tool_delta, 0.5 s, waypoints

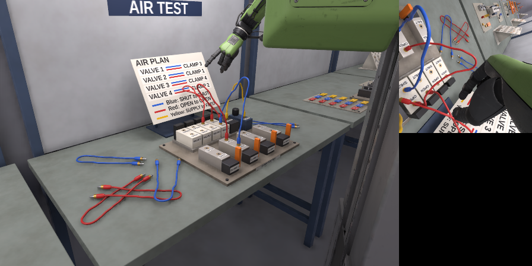R 101 199 1162, -31 90 32, -57 10 -82, 1, tips 19 32 125, 21 62 125, 6 33 91, -18 145 97. Base. Camera 1361, 0 39 92, 100 0 0

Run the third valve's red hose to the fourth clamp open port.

R481511506507505505499t500500500i500500500m500500500r500500500 B500500500
